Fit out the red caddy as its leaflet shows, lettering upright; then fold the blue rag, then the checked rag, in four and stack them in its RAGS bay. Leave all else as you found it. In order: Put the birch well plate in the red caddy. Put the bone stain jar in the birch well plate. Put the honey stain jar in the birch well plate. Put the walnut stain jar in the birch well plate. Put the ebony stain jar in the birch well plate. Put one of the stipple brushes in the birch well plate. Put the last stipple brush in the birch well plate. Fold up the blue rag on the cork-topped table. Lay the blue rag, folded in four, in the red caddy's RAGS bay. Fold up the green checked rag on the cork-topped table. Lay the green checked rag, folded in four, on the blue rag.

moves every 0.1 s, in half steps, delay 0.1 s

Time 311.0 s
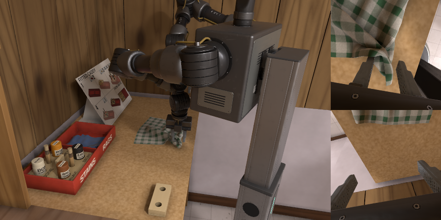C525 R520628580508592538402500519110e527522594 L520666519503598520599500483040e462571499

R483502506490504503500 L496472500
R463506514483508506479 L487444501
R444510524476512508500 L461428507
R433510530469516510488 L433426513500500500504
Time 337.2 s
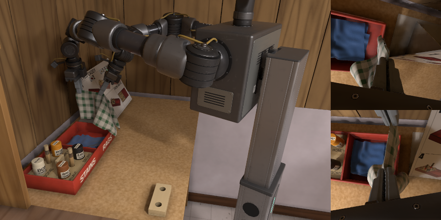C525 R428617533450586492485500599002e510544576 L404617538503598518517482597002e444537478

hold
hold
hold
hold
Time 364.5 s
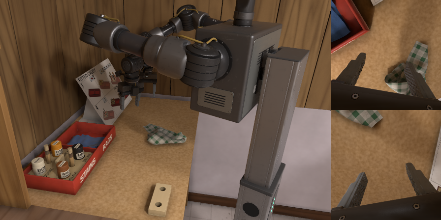C525 R478639585500600500400500497070e529538602 L461634537491599512579500561070e444539479

L524500475499482497500
R502508490500494500494 L545500455498470495511
R502522473501486498500 L560500437496460494500
R503538452501476498484 L569500430494456493506
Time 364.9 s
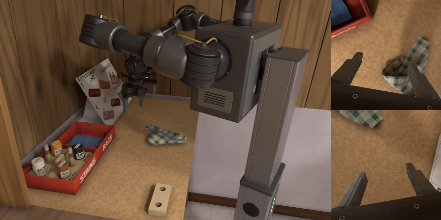C525 R478640584500600500400500494066e528538602 L468634530491599509569499572081e444539478

R502548439501468498500 L569500430494456493500e506484507
R502556432501464498490 L559500439494462493503e511472511
R503558430501462498500 L546498453494470493500e508478507
R503556435500464500492 L528498472495482496500
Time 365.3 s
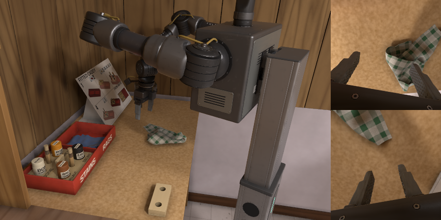C525 R478650572501600501404502472044e522544596 L481634517494600504545499589090e444537479

R502552443500466500500 L514500486499492497500
R502552456500474500500
R502552473500486500500
R501552485
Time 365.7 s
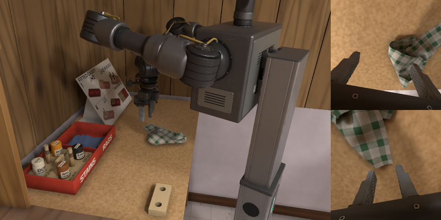C525 R479661561502600501412502452036e517552589 L483634514495600503540499592090e445536479

R500550494
R500542500e501542496
R501530503e506532502
R502522501e501524498
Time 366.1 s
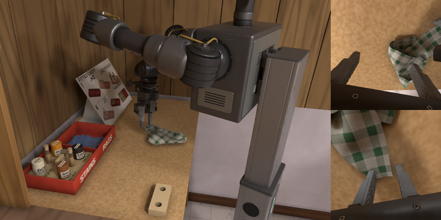C525 R479671560502600501413502451036e516561586 L483634515495600503540500592090e445536479

R500514500 L500500500
R500508500
hold
R500508500500500500490
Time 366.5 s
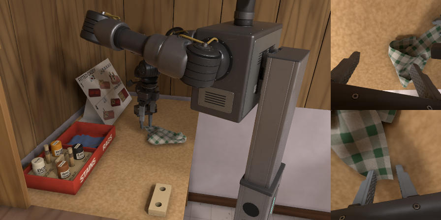C525 R479673560502600502413502452036e516563586 L483634514495600503540500592090e445536479

R504508501
R506508502497500501479
R506508502
R504508501499500502492
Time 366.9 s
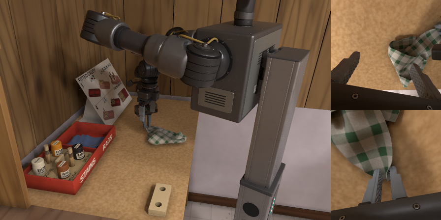C525 R480673560502600501413503451016e516563586 L483634514495600503540500592090e445537479

R505508504
R505510504
R507510505
R507508505
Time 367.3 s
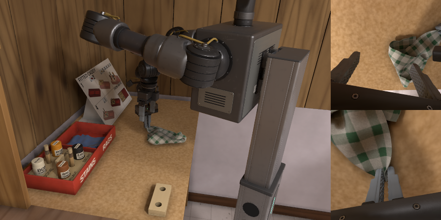C525 R480673560502600501413502451009e517563587 L483634514495600503540499592090e445537479

R505506504
hold
R504504501
hold
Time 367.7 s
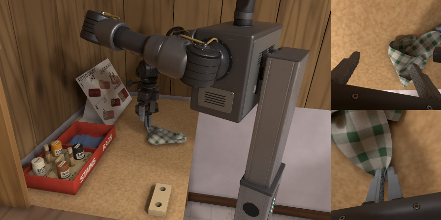C525 R481673561502600501413502451008e517563588 L483634514495600503540500592090e445536479

hold
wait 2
R500488511 L502504511498496499500
R499470521 L505508521499490497500
R495458530500502500495 L506508528499488497500
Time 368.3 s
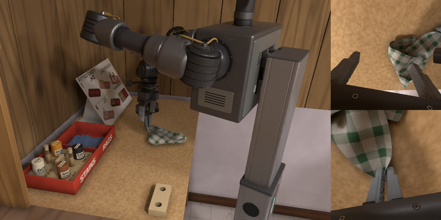C525 R481672561502600501413502451006e517562588 L483634515495600502539500592090e445537480

R492458538 L506508528499488497500
R487470546499504502500 L505508526501488498500
R483480556499506502500 L505508526501488498500
R480488559500506500500 L505508526499490497500
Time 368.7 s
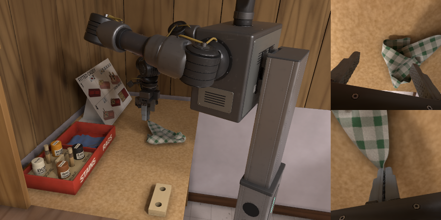C525 R479664569501600501412502453002e520556593 L484636521497600501531500595090e447539483

R480490563500508500500 L505508527499490497500
R481490561499508502500 L505508527501488498500
R481488557499506502500 L505508526501488498500
R483490551499506502500 L506508524499490497500
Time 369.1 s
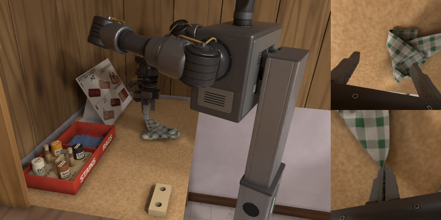C525 R475662581501600500410501457002e522555596 L485637526499600501523500597090e449541486

R487492540e505508508 L506506519499492497500
R493496523e506508507 L504504512500494500500
Re499504502
R500500500
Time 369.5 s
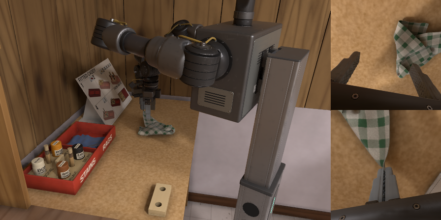C525 R472660590500600500409500460002e523556598 L486639530500600500517500599090e451543489

hold
hold
hold
R503474497 L492492499504510506503
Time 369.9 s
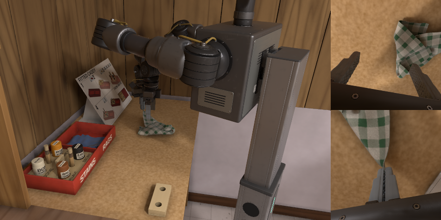C525 R472660590500600500409500460002e523556598 L486639530500600500517500599090e451543489

R505448493500502500500 L485486494508522512497
R508428490 L482478491513532518500
R509426486 L480476490514536520492
R509422486 L476474491515538523500
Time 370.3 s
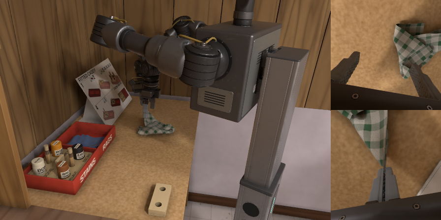C525 R473651589500600500408500460002e525550600 L484636530493600506530497595087e450540488

R508424490 L475476493515540523500e497464486
R505424491 L474474495515540523500e496464483
R505426491 L474472495517540523496e493474480
R505428493 L474472495516542525500
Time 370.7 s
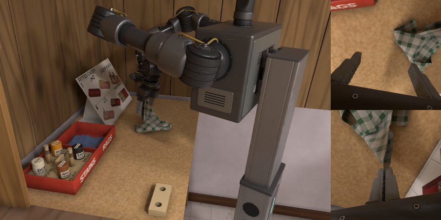C525 R475635587500600500408500460002e528539602 L479631528481596520556494583085e450533485

R505430493 L474474495516542525500
R504432495 L474476496517540523500
R502432494 L477476498518538520500
R501432496 L480478501524538516500
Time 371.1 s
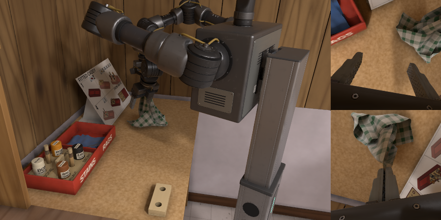C525 R476621585500600500408500460002e531529602 L474625527473588538579497562081e446530479

R501434496 L486482503531536509503
R502434494e511450487 L486482503535534505500
R502434494e512442481 L486480503535534503500
R502434494e511440476 L486480503535534503496
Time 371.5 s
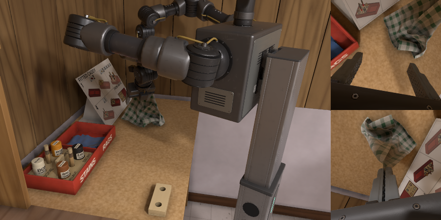C525 R476607585500600500408500460002e533520601 L470621528479577561592495538083e434541458

R501434496 L486480503537534505500
R503432499 L486478503538534506500
R503432499 L485476505539534504500
R503432499e512450473 L487476506539534504500
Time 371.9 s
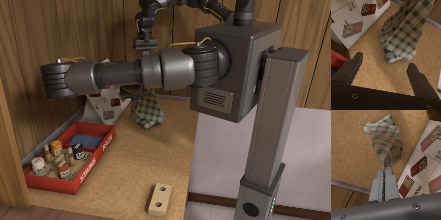C525 R476593584500600500408500460002e536509597 L467618528494559580599492514079e431567423

R503432497e515444467 L485476505539536504500
R503432497e514448469 L487476501537534503500
R503432497 L487478500535532503500
R503438499e509460469 L491484501531528503500
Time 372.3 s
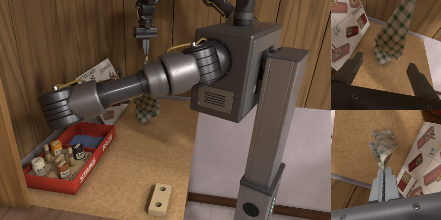C525 R477579583500600500408500460002e539498591 L464613529513538592599495488079e436577406

R503444499e512460464 L493488502523522502500
R501462498e508472473 L497492501515514501500
Re502488488
hold
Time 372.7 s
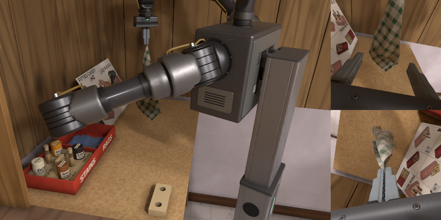C525 R477568583500600500408500460002e541491585 L463610529527523593596500472079e437579403

hold
hold
hold
hold
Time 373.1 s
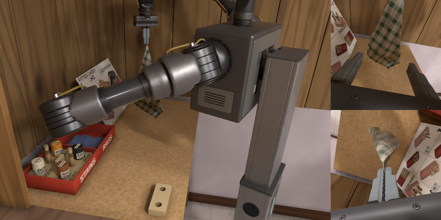C525 R477568583500600500408500460002e541491585 L463610529528522593596500471079e437579403

hold
hold
hold
hold
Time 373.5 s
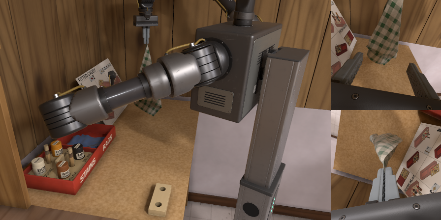C525 R477567583500600500408500460002e541491585 L463610529528522594596500471079e437579403

hold
hold
hold
hold
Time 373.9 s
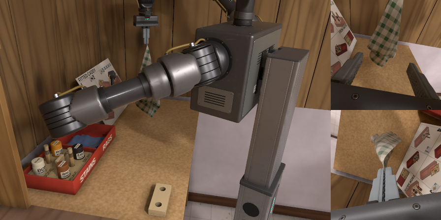C525 R477568583500600500408500460002e541491585 L463610529528522593596500471079e437579403

hold
hold
hold
hold
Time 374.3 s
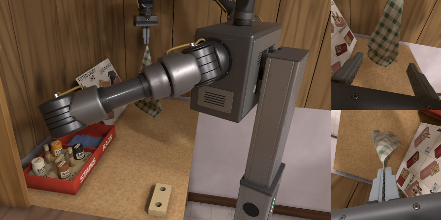C525 R477568583500600500408500460002e541491585 L463610529528522593596500471079e437579403

hold
hold
hold
hold
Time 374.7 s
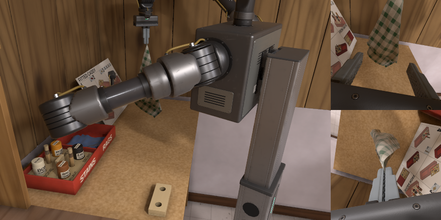C525 R477568583500600500408500460002e541491585 L463610529528522593596500471079e437579403

hold
hold
hold
hold
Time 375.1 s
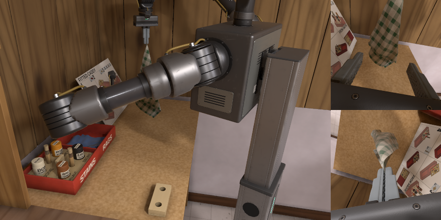C525 R477568583500600500408500460002e541491585 L463610529528522593596500471079e437579403

hold
hold
hold
hold
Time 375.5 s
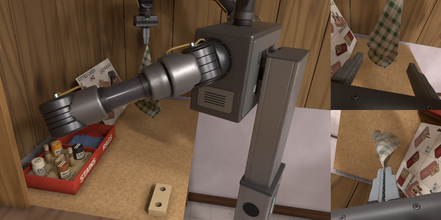C525 R477568583500600500408500460002e541491585 L463610529528522593596500471079e437579403

hold
hold
hold
hold
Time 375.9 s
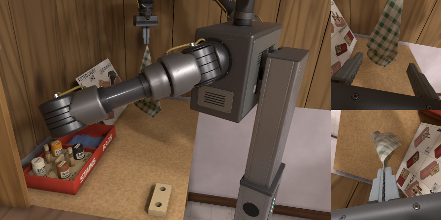C525 R477568583500600500408500460002e541491585 L463610529528522593596500471079e437579403

hold
hold
hold
hold
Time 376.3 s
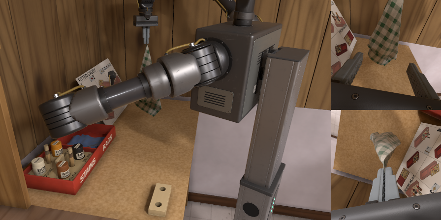C525 R477568583500600500408500460002e541491585 L463610529528522593596500471079e437579403

hold
hold
hold
hold
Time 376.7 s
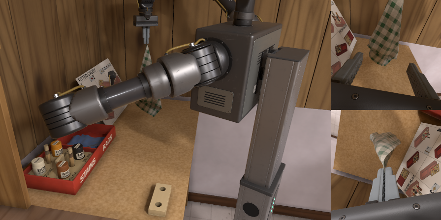C525 R477568583500600500408500460002e541491585 L463610529528522593596500471079e437579403

hold
hold
hold
hold
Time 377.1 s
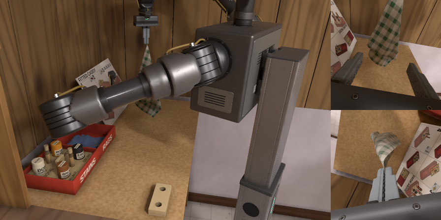C525 R477568583500600500408500460002e541491585 L463610529528522593596500471079e437579403

hold
hold
hold
hold
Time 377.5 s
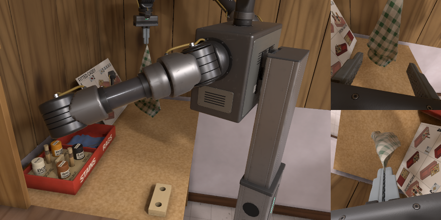C525 R477568583500600500408500460002e541491585 L463610529528522593596500471079e437579403

hold
hold
hold
hold
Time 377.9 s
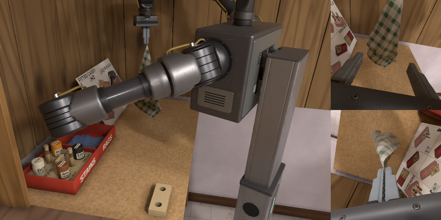C525 R477568583500600500408500460002e541491585 L463610529528522593596500471079e437579403

hold
hold
hold
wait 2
R502500501503508499500 L509506510500500500497
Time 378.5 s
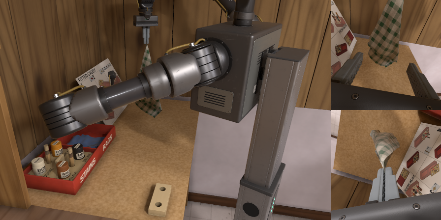C525 R477568583500600500408500460002e541491585 L463610529528522593596500471079e437579403

R502500501506516500500 L517512517498498499504
R500500500508522501500 L523516519
R500500500509526499500 L523514519497498501506
R500500500511528500500 L525516520e496510526
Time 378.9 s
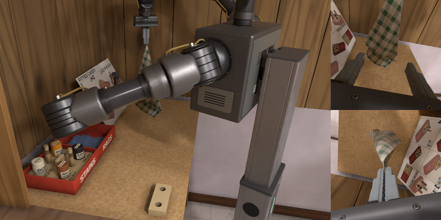C525 R477568583500600504404501471002e541491584 L466613532527523594596500472070e437582406

R500498500511530500500e491494479 L523516519499498502496
R500498500511528500500 L523516519
R500500500511528500500e489492472 L523514517498498499497
R500500500511528500500 L523516519
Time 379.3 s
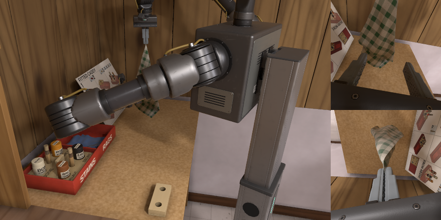C525 R477567583502599512400503492002e539490580 L471616536526523594596500473063e437585411

R500500500511530500500e487492472 L525516520497498501496
R500500500511530500500 L525516520
R500500500511528500500e485496471 L523514519498498499497
R502500501511528500500 L523516519498498499500
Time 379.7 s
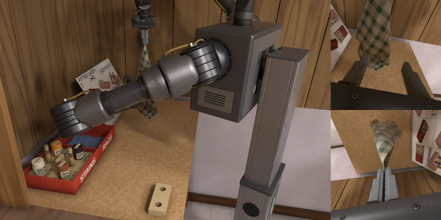C525 R477568583505598519401503513002e536489575 L476619540525525594597500474056e438588416

R503498499511528500500e486496469 L523514519497498501497
R503500499511528500500 L523514519
R500498500511528500500e484500468 L521514519500498500497
R500500500509524499500 L521514519500498500500
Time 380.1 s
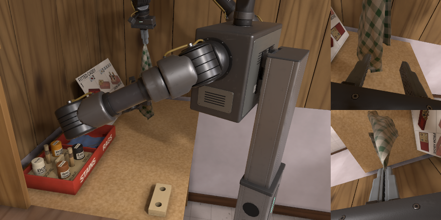C525 R477568583510596524405501533002e533488569 L480622545524526594597500475050e439592422

R500500500506518500500 L518512515
L512508509
hold
R502498501
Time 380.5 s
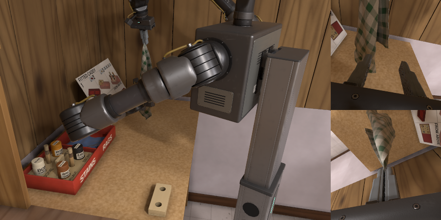C525 R477568583512596527409500542002e531489566 L483625547523526594597500476050e440596426

hold
hold
hold
hold
